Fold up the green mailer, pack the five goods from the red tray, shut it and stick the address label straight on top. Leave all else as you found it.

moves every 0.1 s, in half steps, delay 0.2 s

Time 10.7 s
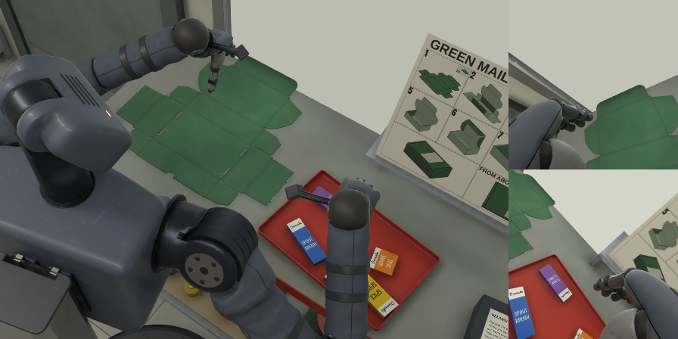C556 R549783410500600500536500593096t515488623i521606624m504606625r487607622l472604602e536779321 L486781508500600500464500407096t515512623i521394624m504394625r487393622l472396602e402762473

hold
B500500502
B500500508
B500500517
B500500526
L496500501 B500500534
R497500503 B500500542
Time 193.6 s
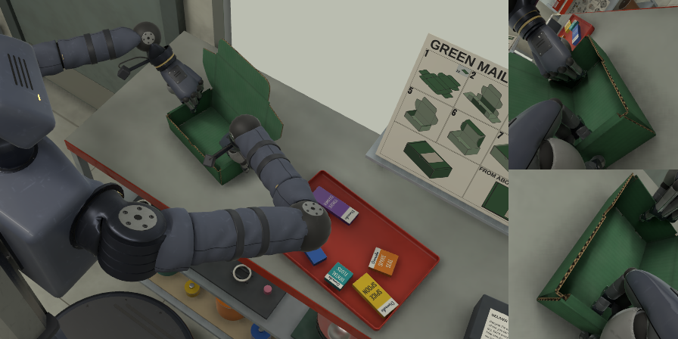C556 R497839480530595490445526580001t514532624i518551621m507545563r490544556l478542551e528768397 L463833522519598508433507574000t514461621i516443623m507454560r490457556l478458551e368782511

hold
L490548495501500508500t504485495i503515494
L490552495504500509500t503488496i502512495
L491556495504500511500t503490497i501511496
L490560497504500511500t503490497i501509497
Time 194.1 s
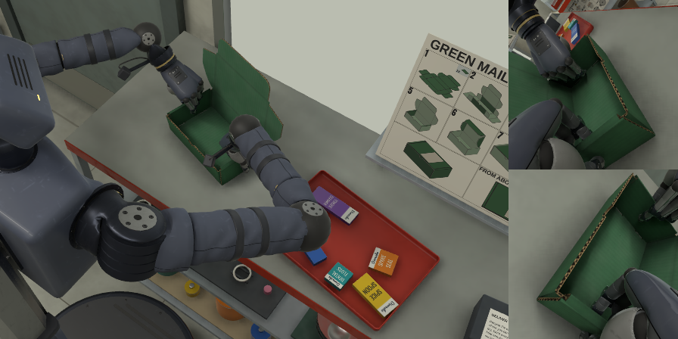C556 R497839480530595490445526580001t514532624i518552621m507545563r490544556l478542551e528768397 L463833522518598509433505574000t514462622i517443623m507454560r490457556l478458551e368782511

L488562498504500511500t503491497i502508497
L487564499i501506498
L487564499499500509500t502491497
hold
Lt502491497i501505498
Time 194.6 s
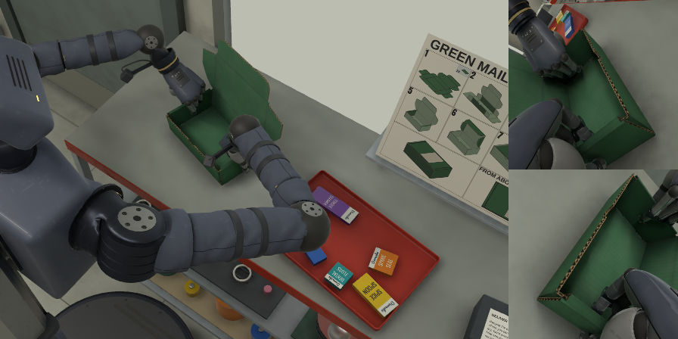C556 R497839480530595490445526580001t514532624i518552621m507545563r490544556l478542551e528768397 L464834521515598514432499574000t514464623i517444623m506456557r490457556l478458551e369781512

L486562501
Li501503499
hold
R509518494t500513496i501495498 L485558506493500505500t503488497i500504499
Rt500514496i501494498 L485546510486504497500t503487496i500505498
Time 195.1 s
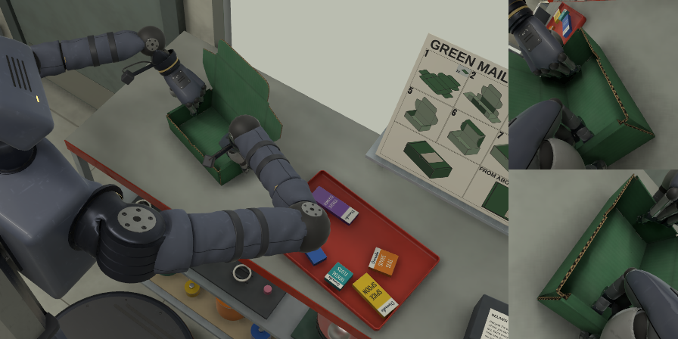C556 R497839480530595490445526580001t514532624i518552622m507545563r490544556l478542551e528768397 L464834521514598515432498574000t513466623i517446622m506456557r490457556l478458551e369781512

R507518497 L484534515476506488500
R506518500 L485528517469506482500t503484496i501507498
R506518500 L488526518468506478500
R506518500 L488526518470506478500i501508497
L490530517473504481500t504483495i502509497
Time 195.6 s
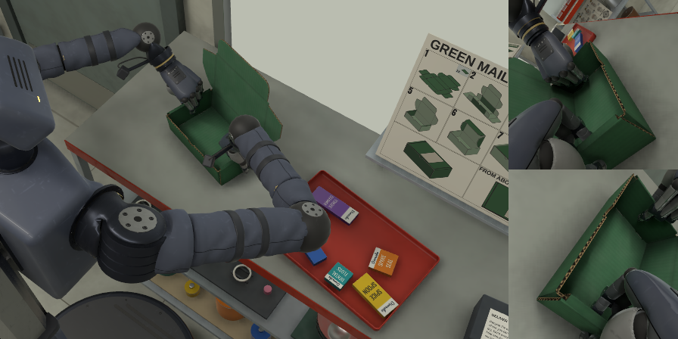C556 R497839480530595490446525580001t514532624i518551621m507545563r490544556l478542551e528768397 L463833521525597500437516576001t513466624i517446623m507453562r490457556l478458551e368783511

R506518500 L489538515480502488500m500502500e509512490
L488546513t503483494i502511496e506508493
L487552511m500502500
L489560511
L489564511
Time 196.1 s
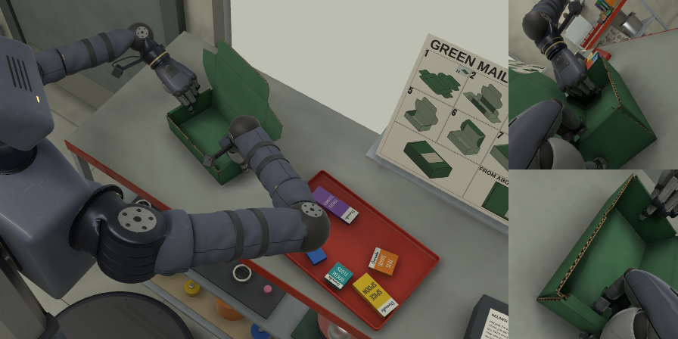C556 R497839480529595490446525580001t514532624i518551621m507545563r490544556l478542551e528768397 L463833522538591486444535575001t514463624i517444624m506451565r490457556l478458551e369786508

L489566511
L489566511m500502500
hold
hold
hold
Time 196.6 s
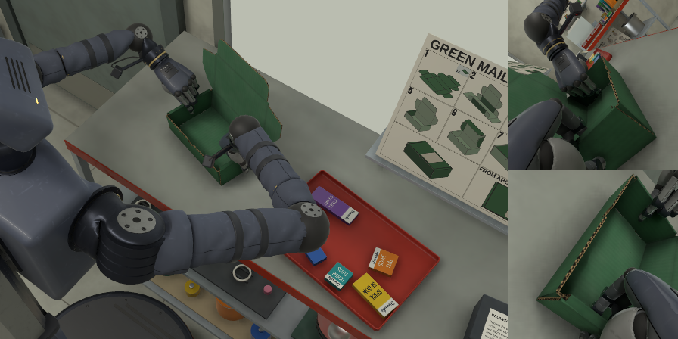C556 R497839480530595490446525580001t514532624i518551621m507545563r490544556l478542551e528768397 L463833522540591485444537574001t514462623i517442625m506450566r490457556l478458551e370787508

Rt500513496i500496499 L490550508t503488496i502513495m500503500
L492532507t502491498i501509497m500502500
Rt500512497i500498500 L496516506502498510500t501497499i500503499m500501500
Rt500512497i500499500 L501502504504498511500t500501500i499500500m500500501
L503494501506498509500t500503500i500499500
L506484498505498507500t500501500i500502499
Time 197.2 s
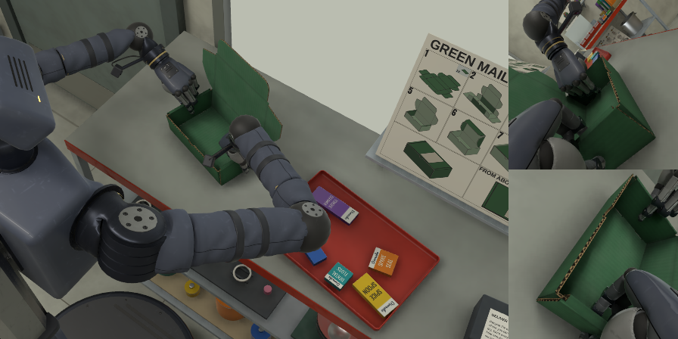C556 R497839480529595490446525580001t514531624i517550621m507545563r490544556l478542551e528768397 L462833522537592486443534574001t513462623i516441625m506450566r490457556l478458551e369786509

Rt500512497i500500501 L509448490507498508500t500502500i500501499
L515420479510498509500t500505500i500498499m500501500r500500501l500500501
L534440454509498505500t501508500i499494500m500501501r500502503e501474514
L552484430503498503500t502501500i500500501m500504503r500502506l501502505
L559524425t501499501m500505505r500500504l501501504
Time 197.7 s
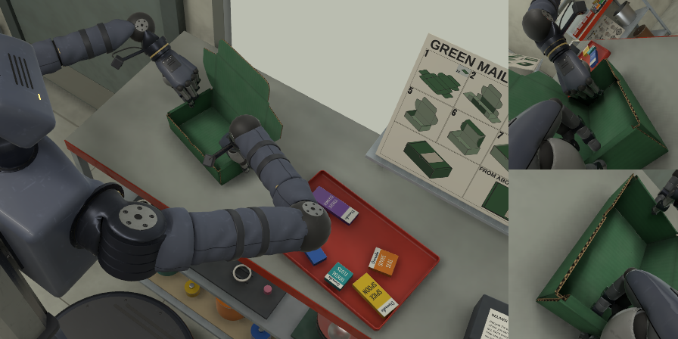C556 R497839480529595490446525580002t514531624i518550621m507545563r490544556l478542551e528768396 L463823520529595493439524575008t513468624i516440625m506450567r490457556l478458551e366781512

L557548432t501496501i500501501m500505506r500501507l501502507
L539576457t501497500i500502499
L518590480t501493498i501508498m500501500r500501502l501501502
L504572494500500500500t500498499i500504499m500500501r500500501l500500501
R506516498498502501500 L502544499t500495499i500505499m500500499r500499499l500500499
